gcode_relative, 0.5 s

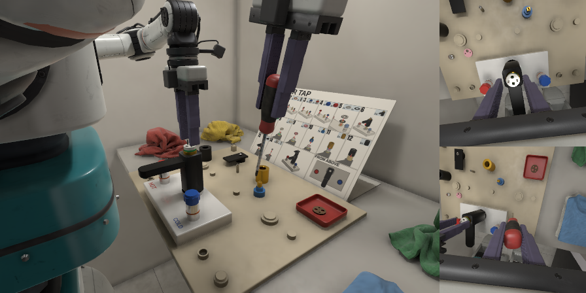R 395 -112 303, 0 21 -98, 0 -98 -21, 29. L 334 99 199, 0 -1 -100, 0 -100 1, 44. Base. Camera 117 -397 382, 49 79 -36, 85 -53 -2

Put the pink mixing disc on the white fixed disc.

T1 G91 G1 X0.0 Y0.0 Z0.0 A0.0 B0.0 C0.0 S0.3
T2 G91 G1 X21.0 Y41.5 Z14.7
